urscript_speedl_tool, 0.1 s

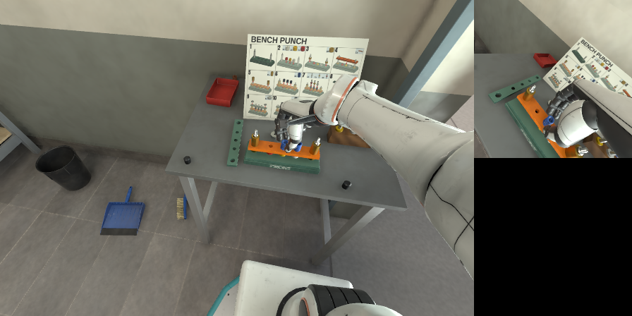R 154 506 476, -3 100 3, -19 -4 98, 26, tips 21 43 177, 33 90 178, 9 90 178, -14 57 94, -30 56 85. Base. Camera 597, 0 78 63, 100 0 0

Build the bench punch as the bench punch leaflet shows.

speedl(in_tool([0.001, 0.001, -0.110, 0.10, -0.08, 0.17]), a=5)
rq_move(207)
set_thumb([0.000, 0.000, 0.000])
set_index([0.000, 0.000, 0.000])
set_middle([0.000, 0.000, 0.000])
set_ring([0.000, 0.000, 0.000])
set_little([0.000, 0.000, 0.000])
set_base([0.000, 0.000, 0.00])
